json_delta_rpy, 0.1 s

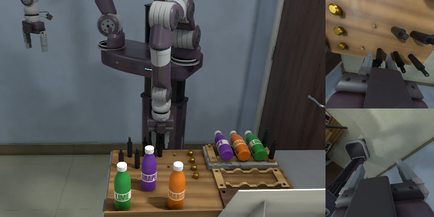R 214 -513 316, 0 0 -100, 0 -100 0, 94. L 319 216 65, -1 0 -100, 52 -85 -1, 38. Base. Camera 1273 692 752, -80 -40 -44, -46 89 4

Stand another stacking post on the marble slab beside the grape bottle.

{"left": {"position": {"x": 0.1, "y": -0.1, "z": -0.7}}}
